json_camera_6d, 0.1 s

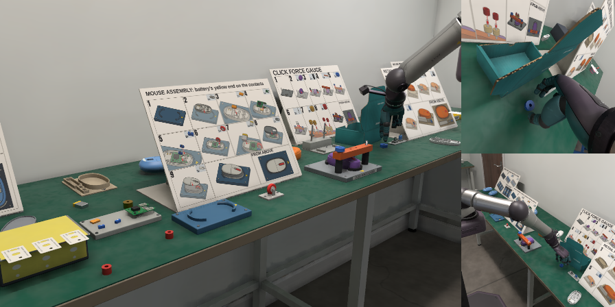R 549 -63 1532, 0 96 26, 28 -25 93, 43, tips 15 18 124, 24 76 126, 6 76 125, -10 40 66, -22 39 60. Base. Camera 1187, 1 -96 -27
{"arm": {"position": [0.549, -0.063, 1.532], "rotation": [-0.960, -0.077, 0.269, 0.279, -0.252, 0.926], "gripper": 0.043, "thumb": [0.015, 0.018, 0.124], "index": [0.024, 0.076, 0.126], "middle": [0.006, 0.076, 0.125], "ring": [-0.010, 0.040, 0.066], "little": [-0.022, 0.039, 0.060]}, "base": [0.000, 0.000, 0.000]}

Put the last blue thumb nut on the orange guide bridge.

{"arm": {"position": [0.548, -0.051, 1.534], "rotation": [-0.958, -0.079, 0.277, 0.288, -0.250, 0.924], "gripper": 0.043, "thumb": [0.015, 0.017, 0.124], "index": [0.024, 0.076, 0.126], "middle": [0.006, 0.075, 0.125], "ring": [-0.010, 0.040, 0.066], "little": [-0.021, 0.039, 0.060]}, "base": [0.000, 0.000, 0.000]}
